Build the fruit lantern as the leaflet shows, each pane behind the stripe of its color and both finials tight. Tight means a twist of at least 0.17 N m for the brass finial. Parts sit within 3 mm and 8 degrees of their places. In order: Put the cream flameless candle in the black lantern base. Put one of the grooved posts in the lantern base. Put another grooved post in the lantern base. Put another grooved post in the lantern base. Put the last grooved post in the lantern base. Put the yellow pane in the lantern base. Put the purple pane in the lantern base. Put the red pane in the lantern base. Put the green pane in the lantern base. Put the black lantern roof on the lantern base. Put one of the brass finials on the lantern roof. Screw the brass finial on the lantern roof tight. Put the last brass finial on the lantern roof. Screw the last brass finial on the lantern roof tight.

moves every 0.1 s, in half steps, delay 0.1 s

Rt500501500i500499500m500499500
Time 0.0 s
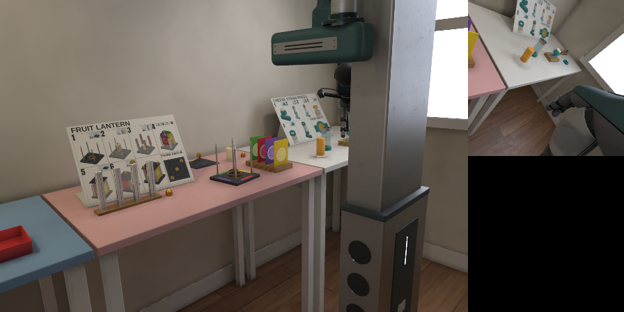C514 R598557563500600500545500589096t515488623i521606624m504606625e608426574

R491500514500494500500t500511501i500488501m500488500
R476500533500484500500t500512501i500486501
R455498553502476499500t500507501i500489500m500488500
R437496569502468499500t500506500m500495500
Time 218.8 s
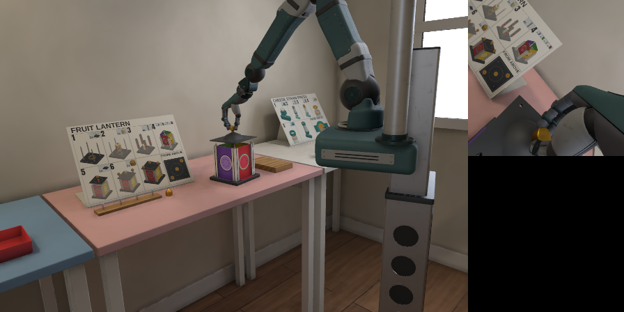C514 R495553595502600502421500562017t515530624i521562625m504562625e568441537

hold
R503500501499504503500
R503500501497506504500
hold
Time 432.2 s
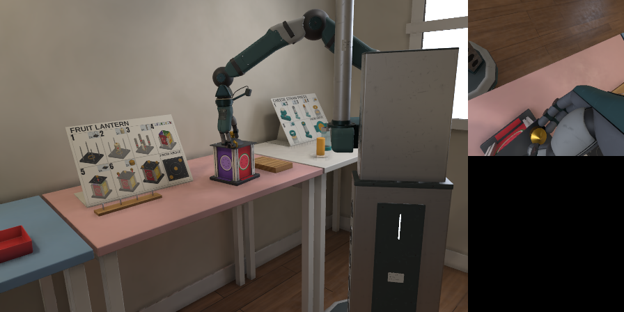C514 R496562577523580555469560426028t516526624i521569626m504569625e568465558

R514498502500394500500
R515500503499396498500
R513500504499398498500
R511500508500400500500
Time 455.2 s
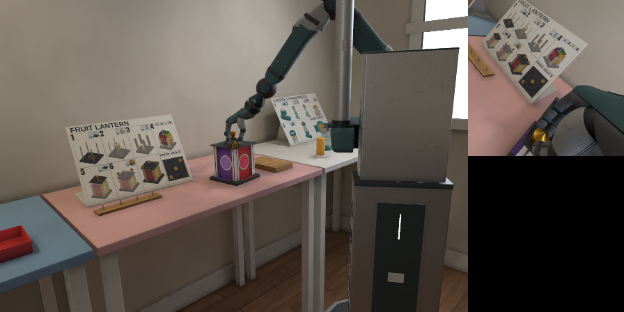C514 R497566578489598481415501553016t512530624i521561625m504561624e585450561

Rt507519494i499489496m500494498
Rt502507499i500496499m500498500
Rt500499500i500501500m500501500
Rt500497500i500503500m500503500
Rt500496500i500505500m500505500
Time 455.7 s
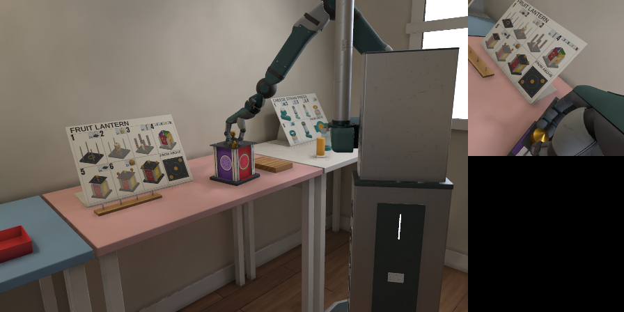C514 R497565579489597481415501553018t512529624i521562626m503561625e586449561

Rt502496500i500506500m500507501
hold
Rt502499500i500502500
hold
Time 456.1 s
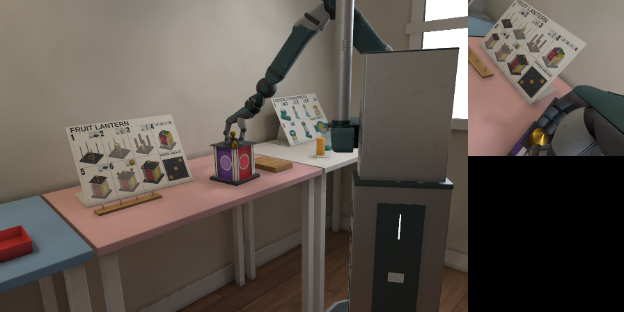C514 R497565579488597481415501553029t513524624i521568626m503568625e586449561

Rt501501500m501500500
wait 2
R499498498507488496500
R498496496516476492500
R497496495526462489500
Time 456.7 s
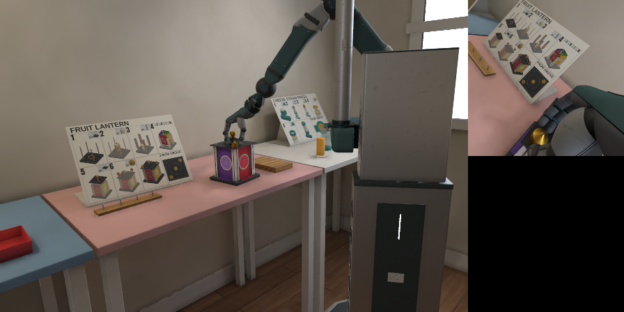C514 R497565579492598484413500549029t515525624i521569626m504569625e586449561

R497498495532452488500
R498500492537446490500
R500500491537446494500
R501500493535450498500
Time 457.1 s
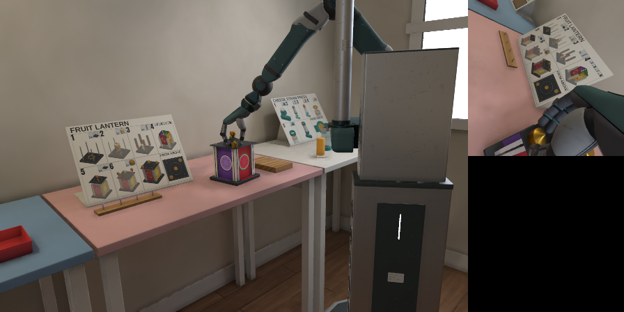C514 R496565578501600507401500515029t515525624i521569626m504569625e585450559

R501500493531458500500
R502502495522470500500
R503504496514482502500
R501502497507492501500
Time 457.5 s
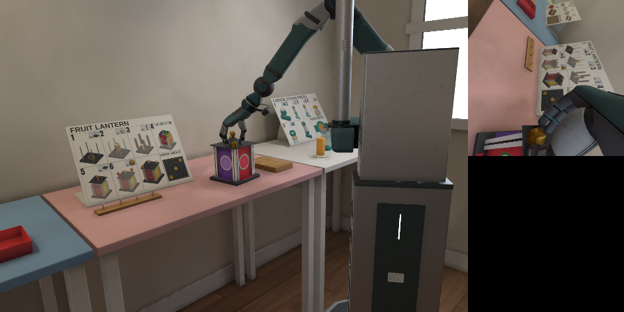C514 R496565578497596527401500487029t515525624i521569626m504569625e585449558

hold
hold
R500500500500500500500
Rt500505500i500494500m500495500
hold
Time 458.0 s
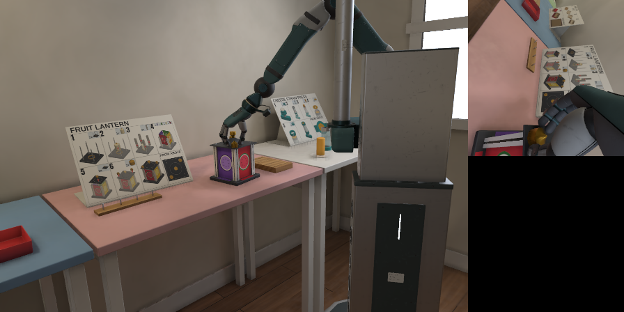C514 R496565578496596529401500485029t515525624i521569626m504568625e585449558

Rt500505500i500494500m500495500
Rt500499500i500494500m500495500
Ri500494500m500495500
Ri500499500m500494500
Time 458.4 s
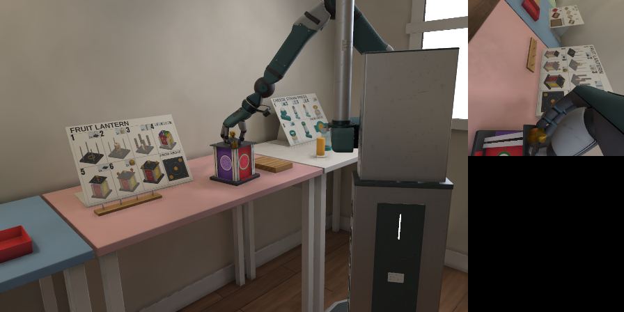C514 R496565578496596529401500485020t515527625i521562626m504562626e585449558

Rt501507499i500497499m500500499
Rt501512498i499495498m500500499
Rt501513497i499494497m500499498
Rt501509498i499494498
hold
Rt500508498
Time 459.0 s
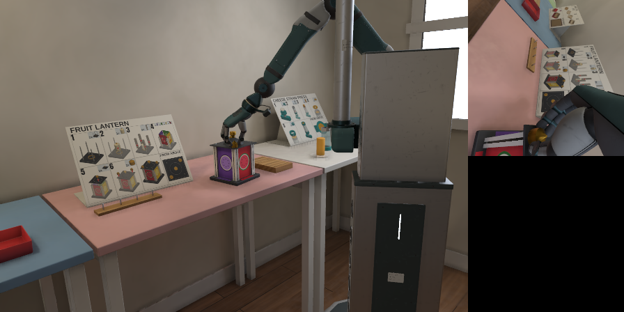C514 R496565578496596528401500485018t515528625i521561626m504562625e585449558

hold
Rt500511497i500492498m500497499
R500500500497504499500t501518495i500488496m500494498
R501500502493510499500t502523492i499485494m500493497
R499498503487518500500t502523492i499484494m500493497
R499498503481526498500t502524492i499484494m500492497
